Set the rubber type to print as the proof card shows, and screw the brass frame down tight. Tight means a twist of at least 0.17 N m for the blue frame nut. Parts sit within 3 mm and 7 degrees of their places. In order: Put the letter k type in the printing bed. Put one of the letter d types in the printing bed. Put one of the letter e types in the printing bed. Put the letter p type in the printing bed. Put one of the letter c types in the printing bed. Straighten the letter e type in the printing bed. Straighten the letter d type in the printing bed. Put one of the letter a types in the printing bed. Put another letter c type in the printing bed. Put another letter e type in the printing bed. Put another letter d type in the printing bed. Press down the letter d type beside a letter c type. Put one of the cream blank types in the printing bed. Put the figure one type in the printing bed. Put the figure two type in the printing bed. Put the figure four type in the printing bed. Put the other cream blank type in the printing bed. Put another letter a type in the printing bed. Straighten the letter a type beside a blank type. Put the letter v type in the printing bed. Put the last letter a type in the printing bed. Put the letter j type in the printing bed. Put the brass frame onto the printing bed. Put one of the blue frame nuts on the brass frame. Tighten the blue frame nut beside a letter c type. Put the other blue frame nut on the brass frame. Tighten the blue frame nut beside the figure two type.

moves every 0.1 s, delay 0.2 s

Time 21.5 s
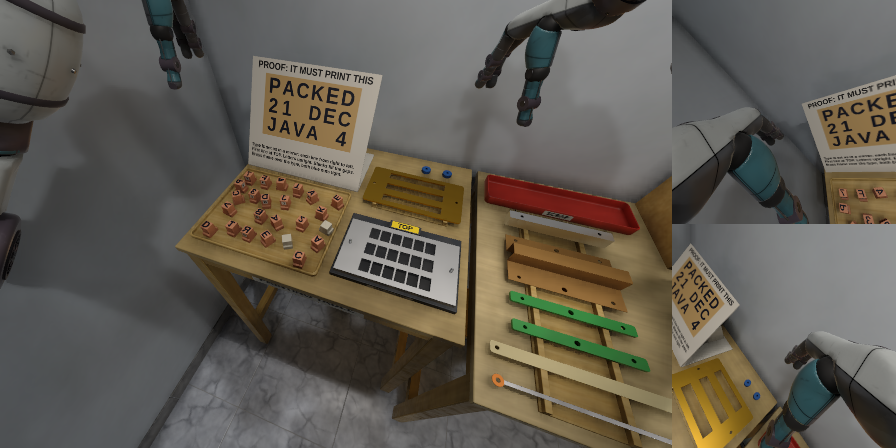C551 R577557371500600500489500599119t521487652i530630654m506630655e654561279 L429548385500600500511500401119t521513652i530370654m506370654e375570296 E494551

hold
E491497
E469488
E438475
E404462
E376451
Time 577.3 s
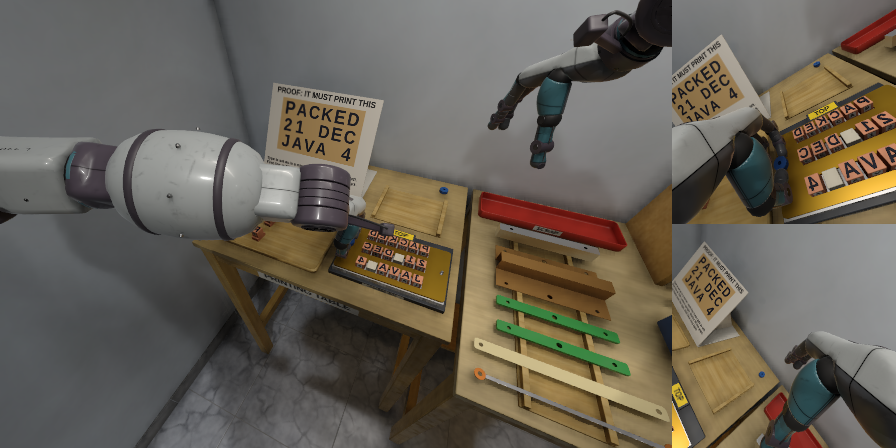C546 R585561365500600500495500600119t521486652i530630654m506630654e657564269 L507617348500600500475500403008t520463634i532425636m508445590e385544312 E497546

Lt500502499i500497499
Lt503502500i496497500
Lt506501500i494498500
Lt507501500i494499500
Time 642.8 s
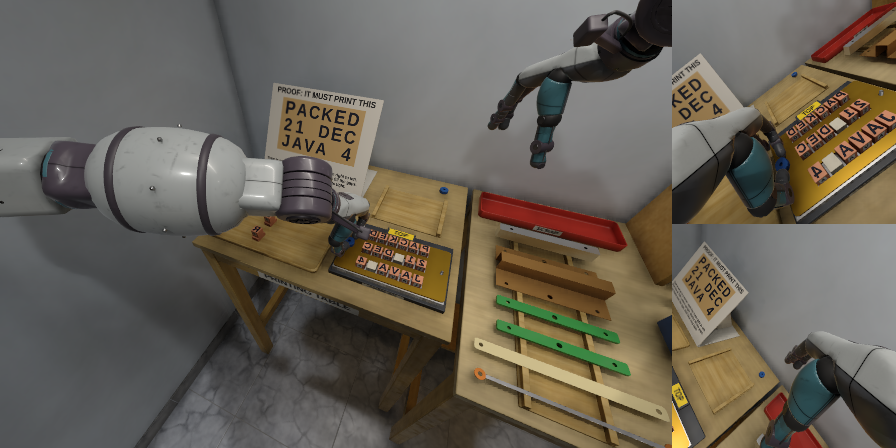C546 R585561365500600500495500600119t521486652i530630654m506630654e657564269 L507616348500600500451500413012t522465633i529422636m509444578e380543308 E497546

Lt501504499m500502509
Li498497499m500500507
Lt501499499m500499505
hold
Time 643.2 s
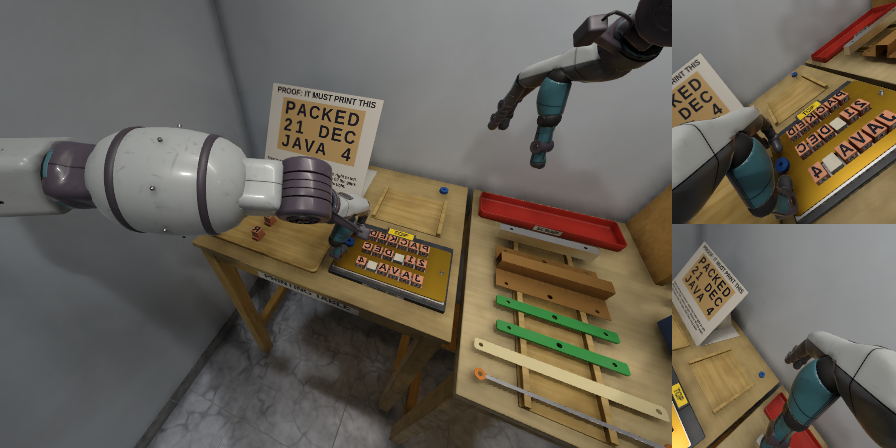C546 R585561365500600500495500600119t521486652i530630654m506630654e657564269 L507616348500600500451500413025t523474634i526411635m509447587e380543308 E497546

hold
Lm500500501
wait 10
L500500500500498500500
L500500500500495500500
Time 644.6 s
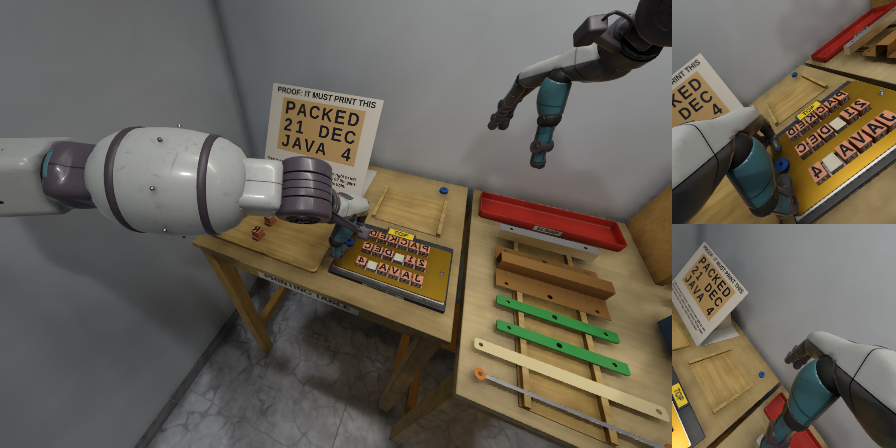C546 R585561365500600500495500600119t521486652i530630654m506630654e657564269 L507616348500600500451500413025t524473633i525411635m509446593e380543308 E497546

L500500500500494500500
L500500500500494500500
L500500500500494500500
L500500500500494500500
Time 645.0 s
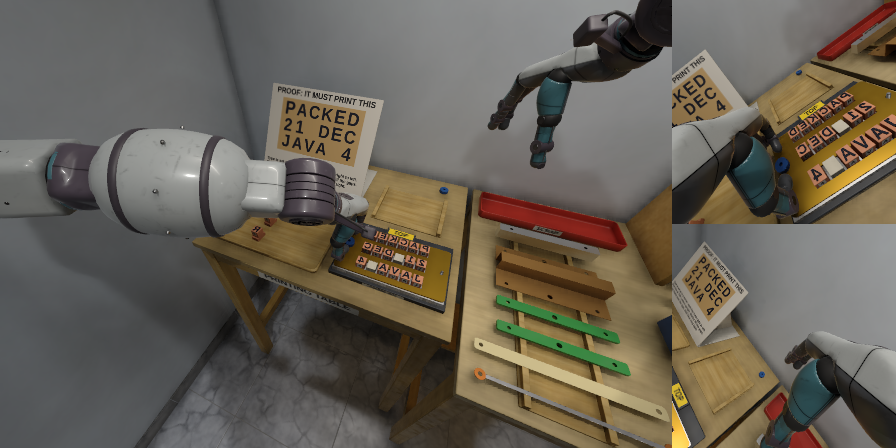C546 R585561365500600500495500600119t521486652i530630654m506630654e657564269 L507616348500600500456500410025t524473633i525411635m509446593e381544309 E497546

L500500500500494500500
L500501500500494500500
L500501499500494501500
L500500499500494501500e506498504
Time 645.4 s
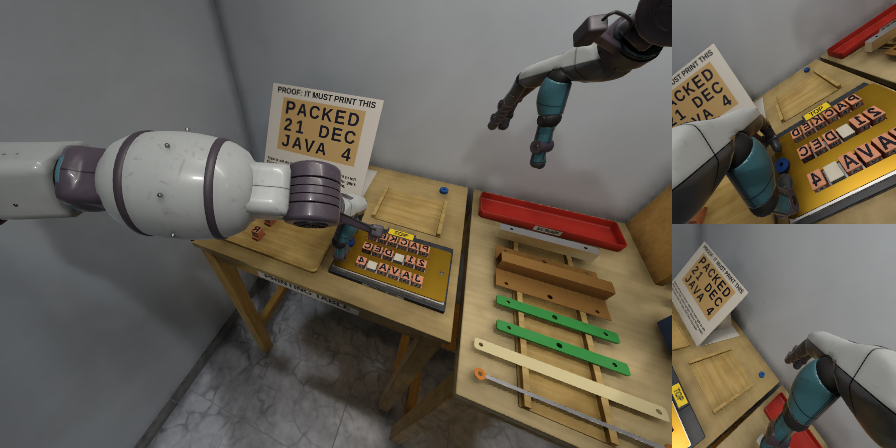C546 R585561365500600500495500600119t521486652i530630654m506630654e657564269 L507616348501600500465500406025t524473633i525411635m509446593e382545310 E497546

L500500500500494500500
L500500500500495500500
L500500499500497500500
hold
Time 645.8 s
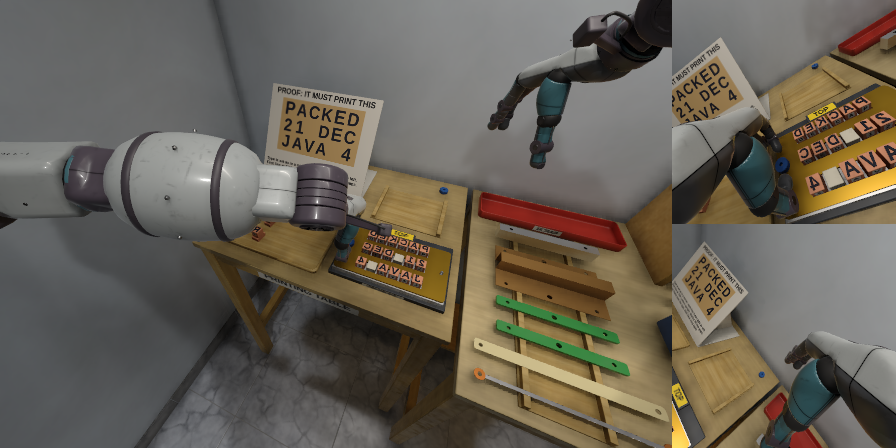C546 R585561365500600500495500600119t521486652i530630654m506630654e657564269 L507617348501600500473500404025t524473633i525411635m509446593e384546311 E497546

L500500500
hold
Lt500498500i500501500
L500502500t500495500i500505500
L500503501500500501500
L500504501i500504500
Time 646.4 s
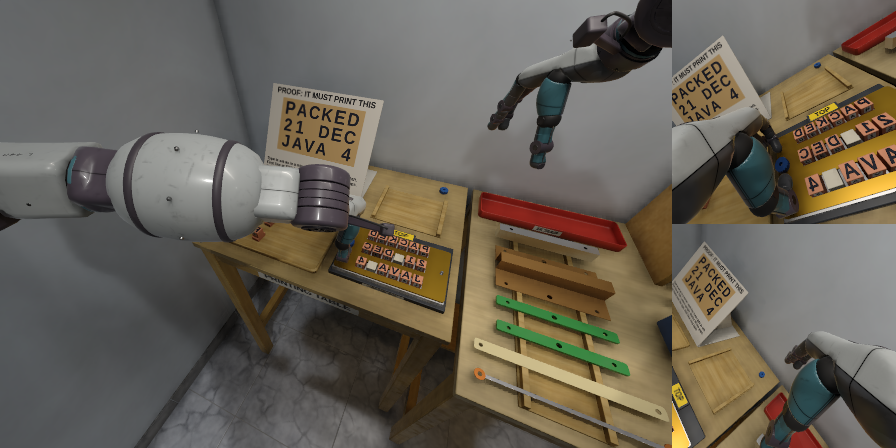C546 R585561365500600500495500600119t521486652i530630654m506630654e657564269 L507616348500600500475500403023t524472633i525411635m509446593e385546311 E497546

L500504501t500498500i500502500
hold
Lt500501500i500502500m500500499
Lt500499499i500504499m500500496
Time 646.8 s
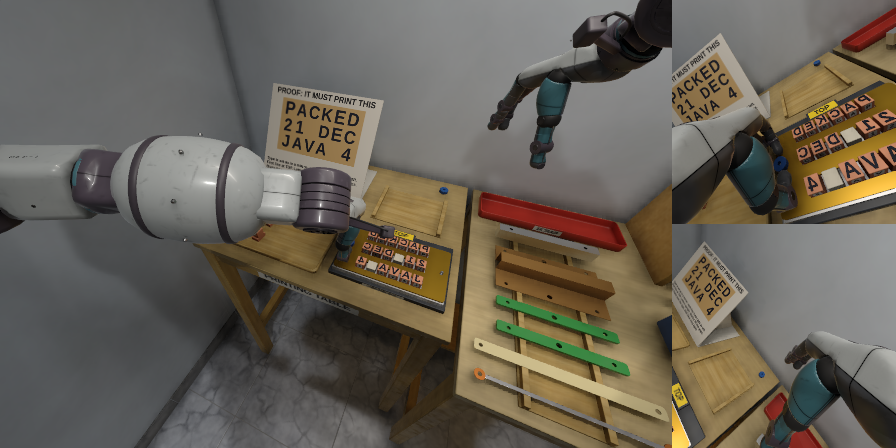C546 R585561365500600500495500600119t521486652i530630654m506630654e657564269 L507618348500600500475500403016t524468633i526416635m509446593e385547312 E497546

hold
Lt500499501i500498501m500500502
L500499499t500500501
L499499499t500499501i500501501
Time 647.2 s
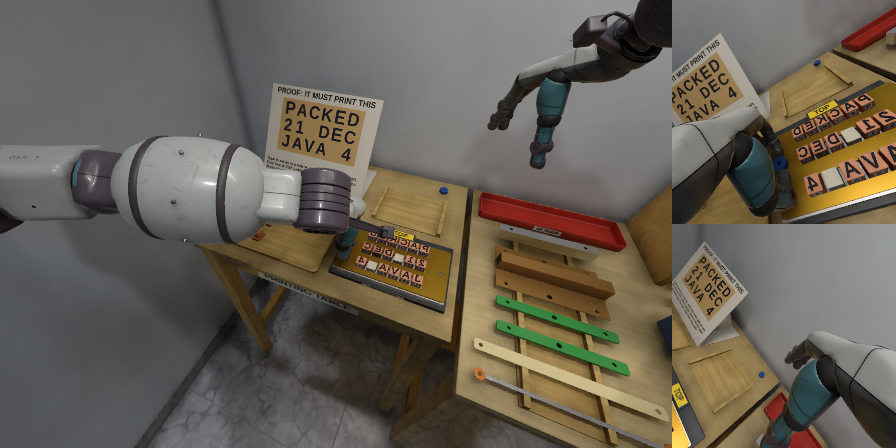C546 R585561365500600500495500600119t521486652i530630654m506630654e657564268 L507618348500600500475500403014t524467632i526420634m509446589e385547312 E497546

Lt500496500i500504500
Lt500495500i500505500
Li501505500
Lt500500499i500501499m500500499
